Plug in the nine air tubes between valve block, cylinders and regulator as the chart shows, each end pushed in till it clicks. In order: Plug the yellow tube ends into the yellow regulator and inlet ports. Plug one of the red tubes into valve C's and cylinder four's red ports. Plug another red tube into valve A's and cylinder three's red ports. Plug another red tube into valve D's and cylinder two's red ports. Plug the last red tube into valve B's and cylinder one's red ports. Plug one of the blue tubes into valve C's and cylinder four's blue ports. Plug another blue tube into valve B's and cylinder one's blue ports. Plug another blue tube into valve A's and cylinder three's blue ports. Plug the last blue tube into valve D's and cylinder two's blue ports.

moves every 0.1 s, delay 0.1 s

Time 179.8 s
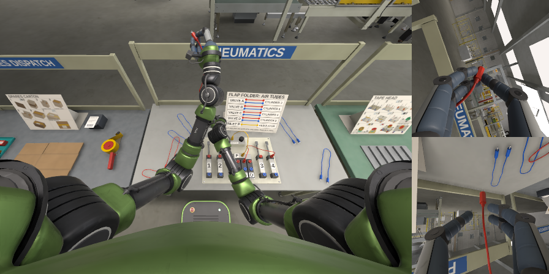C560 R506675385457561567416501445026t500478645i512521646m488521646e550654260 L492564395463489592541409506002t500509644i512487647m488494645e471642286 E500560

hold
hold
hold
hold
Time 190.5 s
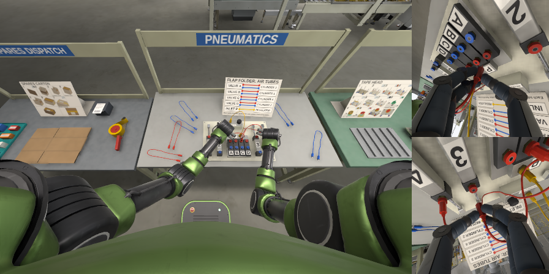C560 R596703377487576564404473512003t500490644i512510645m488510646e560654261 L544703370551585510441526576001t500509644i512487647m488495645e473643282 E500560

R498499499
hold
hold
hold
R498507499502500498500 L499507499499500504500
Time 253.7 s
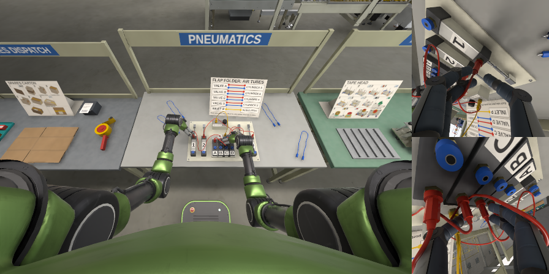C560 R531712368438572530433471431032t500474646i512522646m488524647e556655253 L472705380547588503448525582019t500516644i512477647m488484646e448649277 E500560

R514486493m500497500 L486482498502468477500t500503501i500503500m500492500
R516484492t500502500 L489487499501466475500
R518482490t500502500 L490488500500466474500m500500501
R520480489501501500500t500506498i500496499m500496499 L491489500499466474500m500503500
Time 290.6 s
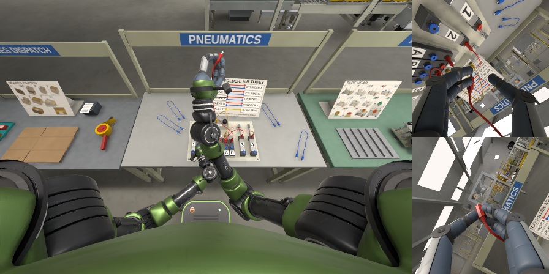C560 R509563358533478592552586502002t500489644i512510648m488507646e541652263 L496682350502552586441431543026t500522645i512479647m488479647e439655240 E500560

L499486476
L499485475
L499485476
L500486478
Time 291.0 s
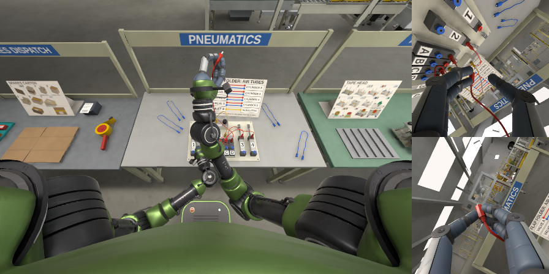C560 R509563358533478592552586502002t500489644i512510648m488507646e541652263 L496678343502552586441431543026t500522645i512479647m488479647e435654238 E500560

L500490484
L500494490
hold
hold
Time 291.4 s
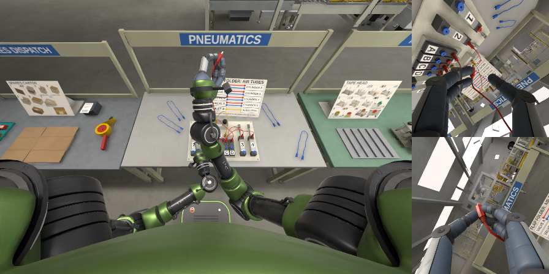C560 R509563358533478592552586502002t500489644i512510648m488507646e541652263 L496675337502552586441431543026t500522645i512479647m488479647e431654237 E500560

hold
L514506509501496498500
L527512520502491496500
L532516528502488496500
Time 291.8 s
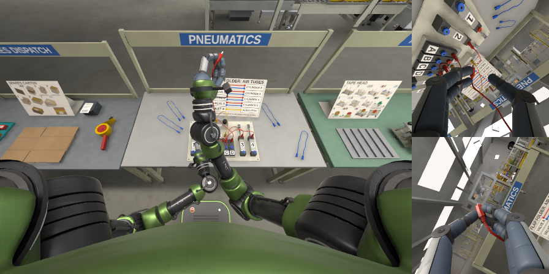C560 R509563358533478592552586502002t500489644i512510648m488507646e541652263 L496675338501551586440432542026t500522645i512479647m488479647e432654238 E500560

L526516529501488498500
R502500499 L515513525501492499500
L506510518
L500506510
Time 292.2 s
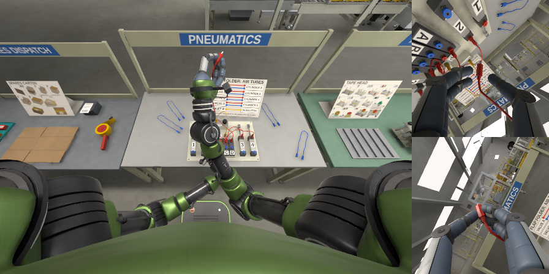C560 R509564358533478592551586501002t500489644i512510648m488507646e540652263 L505681347492550586433433532026t500522645i512479647m488479647e449655248 E500560

L498503504
L499501501499500500500
hold
hold
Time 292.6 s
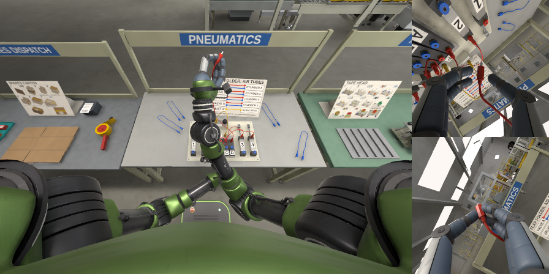C560 R509564358533478592552586502002t500489644i512510648m488507646e541652263 L505683351491549587433433531026t500522645i512479647m488479647e451655250 E500560

hold
L500499499
hold
hold
hold
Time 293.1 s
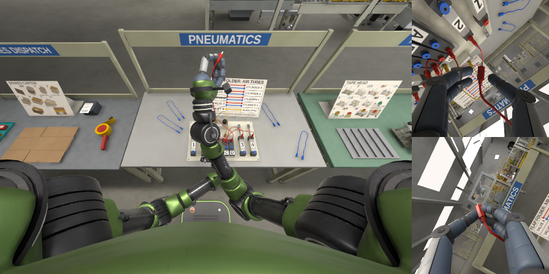C560 R509564358533478592552586502002t500489644i512510648m488507646e541652263 L505683351491550586433433532026t500522645i512479647m488479647e451655249 E500560

L499499498
hold
hold
L500499499
hold
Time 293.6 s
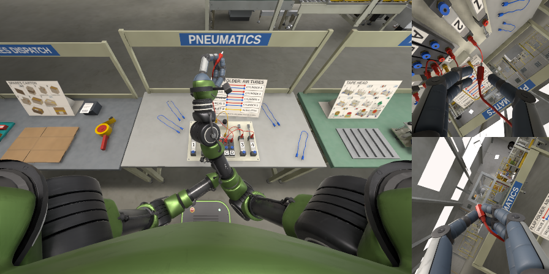C560 R509564358533478592552586502002t500489644i512510648m488507646e541652263 L505682350491550586433433532026t500522645i512479647m488479647e451655249 E500560

hold
L501499501500499501500
L502500503499498501500t500496500i500504500m500504500
L502500503t500495500i500505500m500505500
Li500505500m500505500
Lt500495500i500505500m500505500
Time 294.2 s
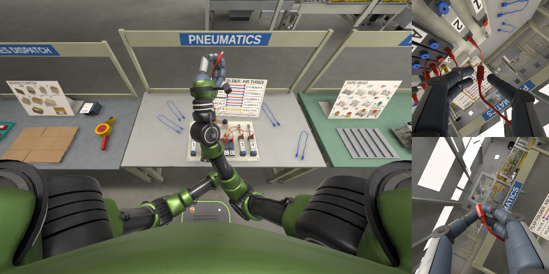C560 R509564358533478592552586502002t500489644i512510648m488507646e541652263 L506683351489551586433433531021t500520645i512481647m488481647e453655250 E500560

Lt500495500i500505500m500505500
Lt500495500i500505500m500505500
Lt500495500i500505500m500505500
Lt500495500i500505500m500505500
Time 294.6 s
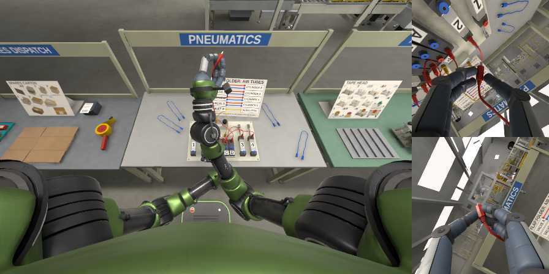C560 R509564358533478592552586502002t500489644i512510648m488507646e541652263 L506683352489551585433433531011t500514645i512486647m488487647e453655251 E500560

Lt500501500i500500499m500506500
Lt500496498i500504498m500503498
Lt500489495i500509496m500507496
Lt500486494i500510497m500507496
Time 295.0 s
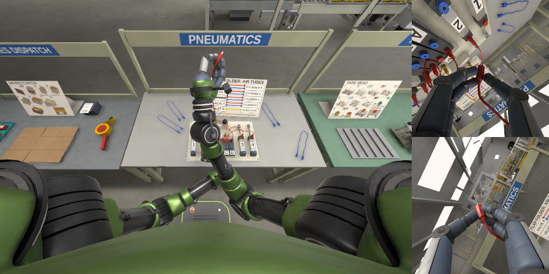C560 R509564358533478592552586502002t500489644i512510648m488507646e541652263 L506683352489551585433433531008t500514646i512488647m488490647e453655251 E500560

Li500510497m500507497
Li500511496
Li500511496m500507498
hold
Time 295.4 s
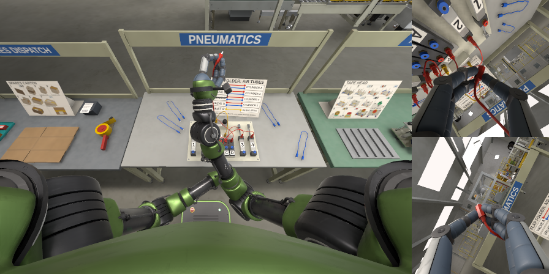C560 R509564358533478592552586502002t500489644i512510648m488507646e541652263 L506683352489551585433433531003t500510644i512488647m488492646e453655251 E500560

hold
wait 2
L501500499
hold
hold
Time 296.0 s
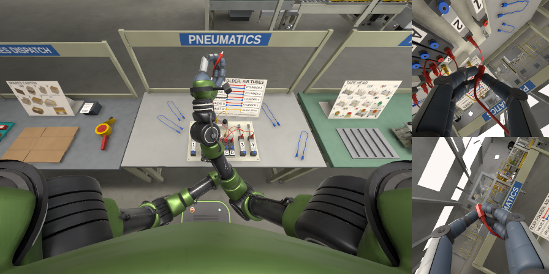C560 R509564358533478592552586502002t500489644i512510648m488507646e541652263 L506683352489551585433433531003t500510644i512488647m488492646e453655251 E500560

hold
R506514502493496512500 L494497505493494494500
R513529507486493523500 L488495510486488488500
R518541510480491532500 L484493515481485483500
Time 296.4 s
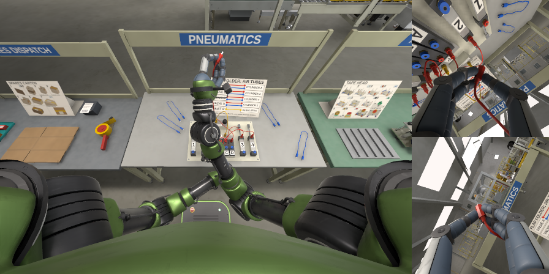C560 R510565359533481592549587501002t500489644i512510648m488507646e541652263 L505683352488552584431434531003t500510644i512488647m488492646e453655251 E500560

R520546512477492534500 L483494516480485482500
R521548512476493535500 L482493516480486482500t500489495i500512495m500508496
R521549513475495535500 L481493516479487482500
R521550513475497535500 L480493517478488481500t500488495i500513495m500509496
